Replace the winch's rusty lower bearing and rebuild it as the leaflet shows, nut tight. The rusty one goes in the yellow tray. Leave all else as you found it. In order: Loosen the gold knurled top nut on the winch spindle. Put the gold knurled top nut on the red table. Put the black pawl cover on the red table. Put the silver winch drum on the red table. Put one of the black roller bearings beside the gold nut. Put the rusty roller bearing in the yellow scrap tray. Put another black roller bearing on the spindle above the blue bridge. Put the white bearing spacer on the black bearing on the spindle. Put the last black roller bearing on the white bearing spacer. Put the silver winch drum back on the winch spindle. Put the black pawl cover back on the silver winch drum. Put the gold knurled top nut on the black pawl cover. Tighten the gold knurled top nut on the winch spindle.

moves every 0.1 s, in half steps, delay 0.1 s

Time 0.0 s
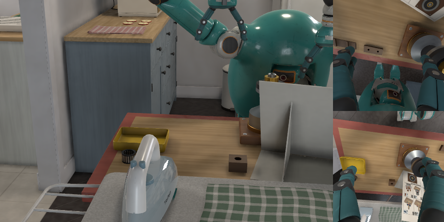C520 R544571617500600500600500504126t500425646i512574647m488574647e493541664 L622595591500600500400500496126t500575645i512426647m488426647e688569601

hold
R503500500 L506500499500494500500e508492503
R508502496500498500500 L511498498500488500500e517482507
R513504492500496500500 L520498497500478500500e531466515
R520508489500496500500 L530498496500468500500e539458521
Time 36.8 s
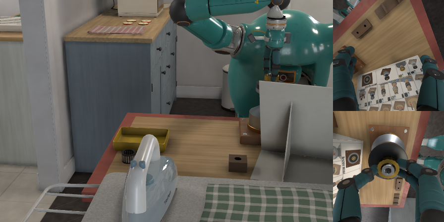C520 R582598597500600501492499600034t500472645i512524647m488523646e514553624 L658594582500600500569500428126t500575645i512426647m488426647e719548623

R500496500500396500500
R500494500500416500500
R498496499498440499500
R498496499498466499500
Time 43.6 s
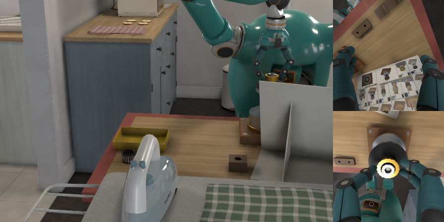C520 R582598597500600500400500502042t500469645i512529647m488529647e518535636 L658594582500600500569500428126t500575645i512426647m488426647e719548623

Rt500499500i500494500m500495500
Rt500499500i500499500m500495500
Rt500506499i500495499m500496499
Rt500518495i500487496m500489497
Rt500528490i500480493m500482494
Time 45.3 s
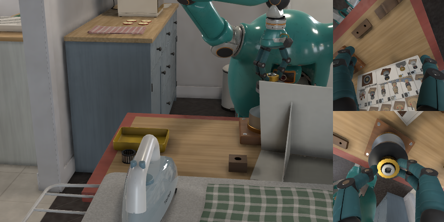C520 R582598597500600500413500450035t500472645i512524647m488523646e517537634 L658594582500600500569500428126t500575645i512426647m488426647e719548623

R500498500500392500500
R500498500500392500500
R500498500500392500500e494516488
R500498500500392500500
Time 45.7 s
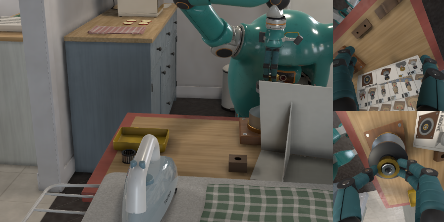C520 R582598597500600500476500403035t500472645i512525647m488523646e516541632 L658594582500600500569500428126t500575645i512426647m488426647e719548623

R499498502500392500500
R500498503500392500500e495516489
R499498502502392501500
R499496502502392501500
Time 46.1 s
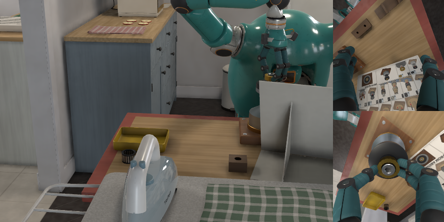C520 R582598597500600499554499416035t500473645i512525647m488524646e515544630 L658594582500600500569500428126t500575645i512426647m488426647e719548623

R500496503500392500500e499514492
R499496502500392500500
R499496502500392500500
R499496502500392500500e500514490
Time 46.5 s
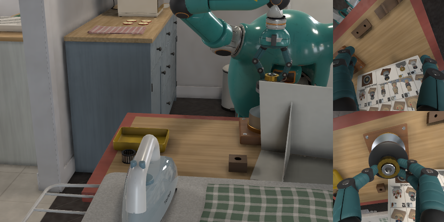C520 R582597597500600500598500482035t500473645i512525647m488524646e514547628 L658594582500600500569500428126t500575645i512426647m488426647e719548623

R498496503502392501500
R498496503499392502500
R498496503499394502500e499514492
R496496502500392500500
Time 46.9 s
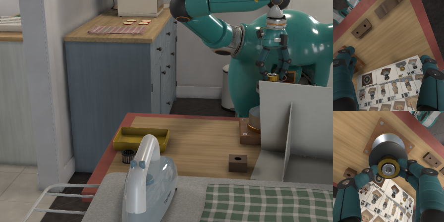C520 R582597597500600500581500559035t500473645i512525647m488524646e514549626 L658594582500600500569500428126t500575645i512426647m488426647e719548623

R497496500502392501500
R496496502499392502500
R496496502500392500500
R496496502500392500500
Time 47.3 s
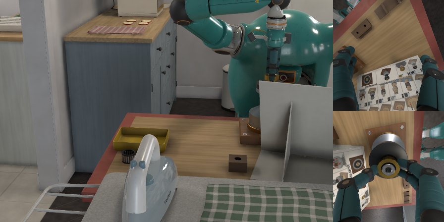C520 R582597597500600500512500599035t500473645i512525647m488524646e514552625 L658594582500600500569500428126t500575645i512426647m488426647e719548623

R496494502500392500500e498492506
R496494502499396502500
R497494500499414502500
R496494499500440500500
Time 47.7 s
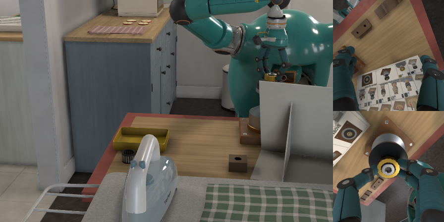C520 R582597597500600500437500578035t500472645i512525647m488524646e514552625 L658594582500600500569500428126t500575645i512426647m488426647e719548623

R496494499500468500500
hold
hold
hold
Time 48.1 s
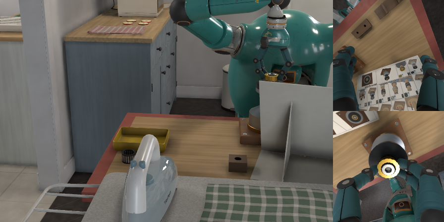C520 R582597597500600500417500556035t500472645i512525647m488524646e514552624 L658594582500600500569500428126t500575645i512426647m488426647e719548623

hold
R500500500500500500500
hold
hold
hold
R500500500500500500500
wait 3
Rt500520493i500482494m500484495
Rt500506499i500495499m500495499
Rt500499500i500501500m500501500
Rt500498500i500502500m500502500
Rt500497500i500503500m500503500
Rt500496500i500505500m500505500
Rt500494500i500507500m500508500
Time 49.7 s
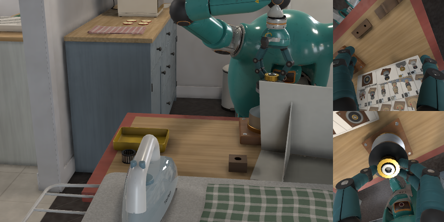C520 R582597597500600500417500556041t500469645i512528647m488527647e514552624 L658594582500600500569500428126t500575645i512426647m488426647e719548623

Rt500497500i500505500m500506500
hold
hold
hold
hold
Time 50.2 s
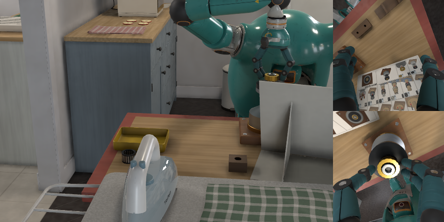C520 R582597597500600500417500556051t500465645i512534647m488533647e514552624 L658594582500600500569500428126t500575645i512426647m488426647e719548623

R498496499500524500500
R497494500500550500500
R497494500498576499500
R500498500500596500500e500490507
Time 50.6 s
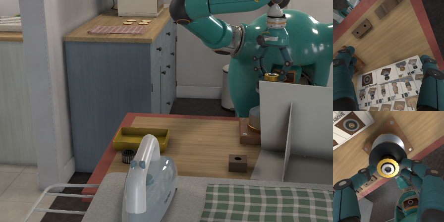C520 R582597597500600500434500575051t500465645i512534647m488533647e514551625 L658594582500600500569500428126t500575645i512426647m488426647e719548623

R500500500500606500500
R500502500500608500500
R500500500500606500500e501490506
R500500500500608500500
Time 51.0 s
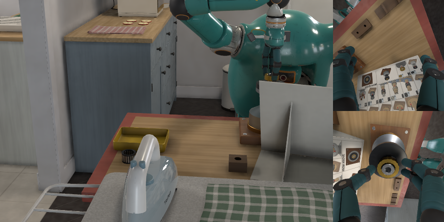C520 R582597597500600500507500600051t500465645i512534647m488533647e514548627 L658594582500600500569500428126t500575645i512426647m488426647e719548623

R500500500500608500500
R500500500500606500500e503488507
R500500500500608500500
R500502500500608500500
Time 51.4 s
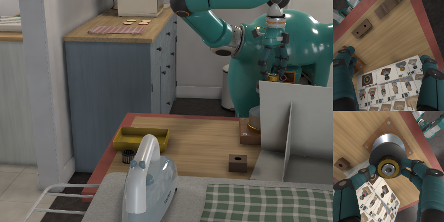C520 R582597597500600500578500563051t500465645i512534647m488533647e514546628 L658594582500600500569500428126t500575645i512426647m488426647e719548623

R500502500500608500500
R500500500500608500500e503490507
R501500498500606500500
R500500500500606500500
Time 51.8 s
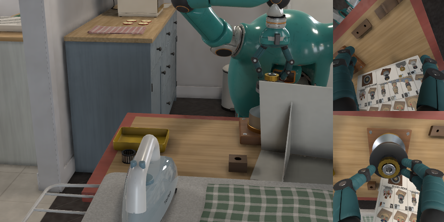C520 R582597597500600500599500487051t500465645i512534647m488533647e515543630 L658594582500600500569500428126t500575645i512426647m488426647e719548623

R500498500500608500500
R500500500500608500500e501490508
R500500500500608500500
R499500502500608500500
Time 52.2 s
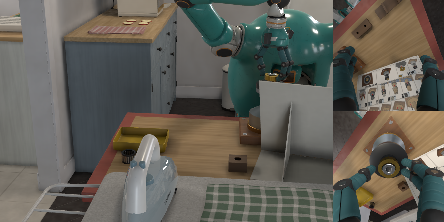C520 R582597597500600500559501419051t500465645i512534647m488533647e516539632 L658594582500600500569500428126t500575645i512426647m488426647e719548623

R500500500498608499500
R500502500498608499500e505486511
R500502500500606500500
R500502500500606500500e503496502
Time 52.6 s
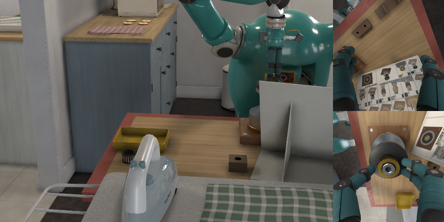C520 R582597597500600500481500402051t500465645i512534647m488533647e517536635 L658594582500600500569500428126t500575645i512426647m488426647e719548623

R500500500500608500500e498502499
R500500500500608500500e500502500
R500500500500608500500e500500500
R500500500500604500500e500500500
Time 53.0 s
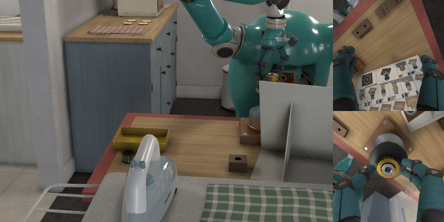C520 R582597597500600500416500446051t500465645i512534647m488533647e518535636 L658594582500600500569500428126t500575645i512426647m488426647e719548623

R500500500500586500500
R500502500500562500500e500500500
R500500500500532500500
R500500500500510500500
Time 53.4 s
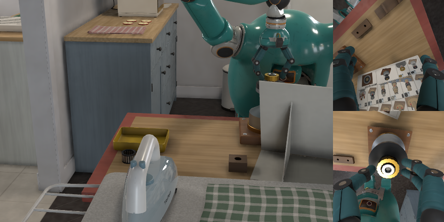C520 R582597597500600500400500500051t500465645i512534647m488533647e518535636 L658594582500600500569500428126t500575645i512426647m488426647e719548623

R500500500
hold
Rt500504501i500495500m500496500
Rm500495500
Rt500505500i500494500m500495500
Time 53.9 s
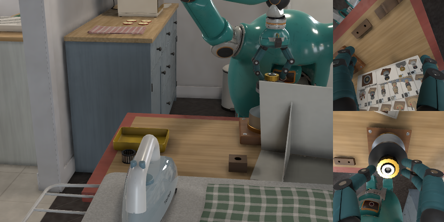C520 R582597597500600500400500502050t500466645i512533647m488533647e518535636 L658594582500600500569500428126t500575645i512426647m488426647e719548623

Rt500505500i500494500m500495500
Rt500506500i500494500m500495500
Rt500500499i500494500m500495500
Rt500499500i500499500m500495500
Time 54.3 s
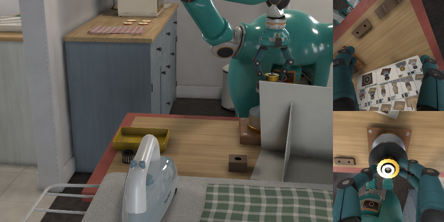C520 R582597597500600500400500501039t500470646i512526647m488527647e518535636 L658594582500600500569500428126t500575645i512426647m488426647e719548623

Rt500507498i500495498m500497499
Rt500519495i500488496m500490497
Rt500529489i500480493m500482494
Rt500531487i500477492m500479492
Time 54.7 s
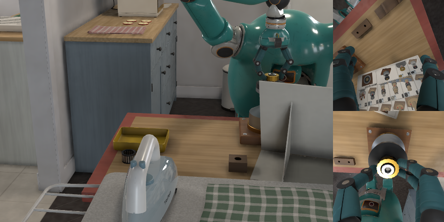C520 R582597597500600500400500501036t500471646i512524647m488524646e518535636 L658594582500600500569500428126t500575645i512426647m488426647e719548623

hold
Rt500529488
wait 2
R498498499500478500500
R498498499500452500500
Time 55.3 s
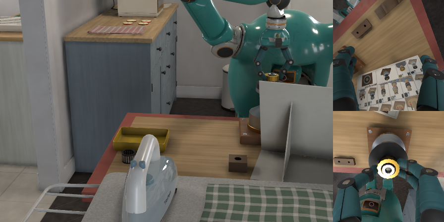C520 R582597597500600500400500500034t500473645i512524647m488524646e518535636 L658594582500600500569500428126t500575645i512426647m488426647e719548623

R500498500500424500500
R499498502500402500500e491518489
R497498500501392498500
R498498499501392498500
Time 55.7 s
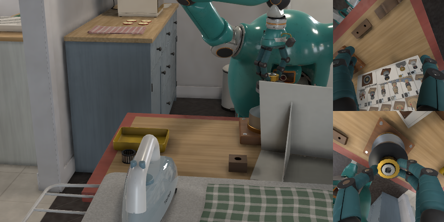C520 R582597597500600500419500442034t500473645i512524647m488524646e517537634 L658594582500600500569500428126t500575645i512426647m488426647e719548623

R500498500500394500500
R500498500500392500500e494516488
R499496502500392500500
R499496502500392500500
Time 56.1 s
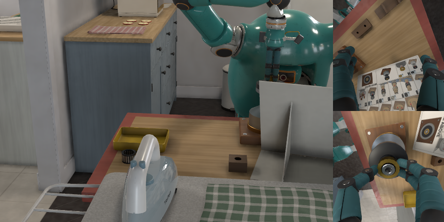C520 R582597597500600500486500401034t500473645i512524647m488524646e516541632 L658594582500600500569500428126t500575645i512426647m488426647e719548623

R499496502500392500500e495516489
R499496502500392500500
R500496500500392500500
R499494502502392501500e500514490
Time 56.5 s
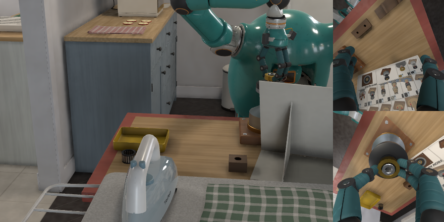C520 R582597597500600499563500422034t500473645i512524647m488524646e515544630 L658594582500600500569500428126t500575645i512426647m488426647e719548623

R499494502502392501500
R499496502500392500500
R500498500500392500500e499512492
R500500500500392500500
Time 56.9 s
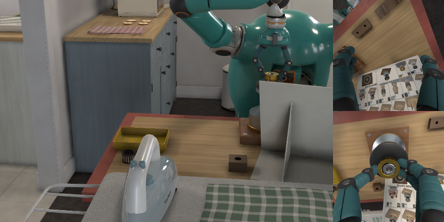C520 R582597597500600500600500492034t500473645i512525647m488524646e514547628 L658594582500600500569500428126t500575645i512426647m488426647e719548623

R500500500500392500500e500516490
R500498500500394500500
R500498500500392500500
R500500500500392500500e500514490
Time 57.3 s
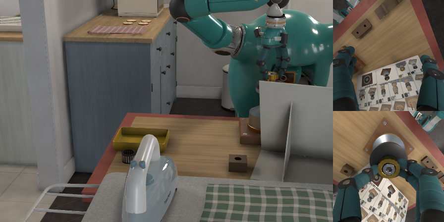C520 R582596597500600500574500567034t500473645i512525647m488524646e514550626 L658594582500600500569500428126t500575645i512426647m488426647e719548623

R500500500500392500500
R500500500500392500500e501500498
R502498501500392500500
R502498501500394500500
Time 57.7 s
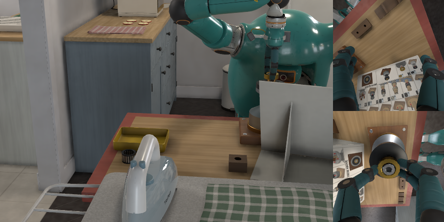C520 R582596597500600500502500600034t500473645i512525647m488524646e514552625 L658594582500600500569500428126t500575645i512426647m488426647e719548623

R500500500500394500500e500496503
R498498499498396499500
R500496500498414499500
R500498500500438500500
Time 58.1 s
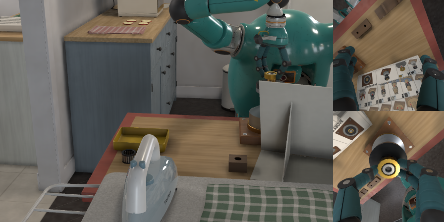C520 R582596597500600500431500572034t500473645i512525647m488524646e514551625 L658594582500600500569500428126t500575645i512426647m488426647e719548623

R500500500500468500500
hold
hold
R500500500500500500500
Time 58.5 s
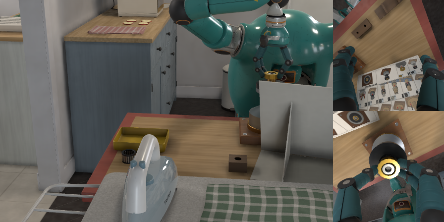C520 R582596597500600500417500556034t500473645i512525647m488524646e514552625 L658594582500600500569500428126t500575645i512426647m488426647e719548623

Rt500528489i500476491m500478492
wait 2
R500496500
R500492500
R500488500
R500486500e502502497
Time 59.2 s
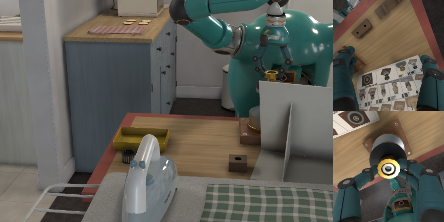C520 R582595597500600500417500556034t500473645i512525647m488524646e514551625 L658594582500600500569500428126t500575645i512426647m488426647e719548623

R500488500
R500488500
R500486500
R500488500
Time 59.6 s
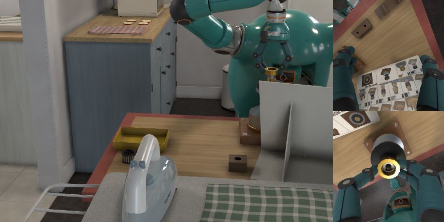C520 R582592597500600500417500556034t500473645i512525647m488524646e514551625 L658594582500600500569500428126t500575645i512426647m488426647e719548623

R500488500
R500488500
R502488501
R500488500
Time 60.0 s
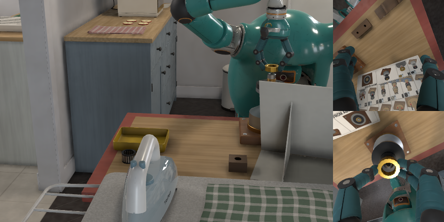C520 R582590597500600500417500556034t500473645i512525647m488524646e515550625 L658594582500600500569500428126t500575645i512426647m488426647e719548623

R500488500
R500488500
R500492500
hold
